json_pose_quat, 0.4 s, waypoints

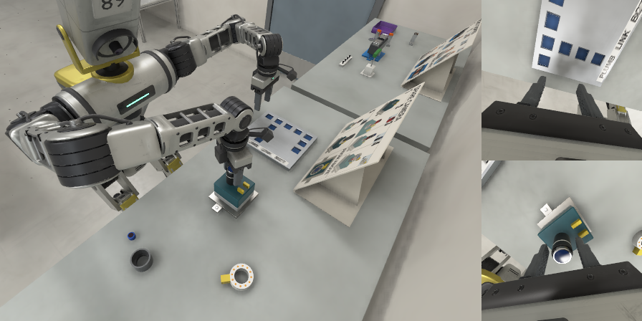R 397 42 107, 0 0 -100, 88 -47 0, 51. L 294 368 107, 0 0 -100, 0 -100 0, 58. Base. Camera 637 -310 665, -34 55 -76, 82 57 5
{"right": {"position": [0.397, 0.042, 0.107], "rotation": [0.001, 0.858, 0.514, -0.002], "gripper": 0.051}, "left": {"position": [0.294, 0.368, 0.107], "rotation": [0.000, 1.000, 0.000, 0.001], "gripper": 0.058}, "base": [0.000, 0.000, 0.000]}

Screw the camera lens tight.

{"right": {"rotation": [0.001, 0.667, 0.745, -0.001]}, "left": {"position": [0.294, 0.368, 0.108]}}
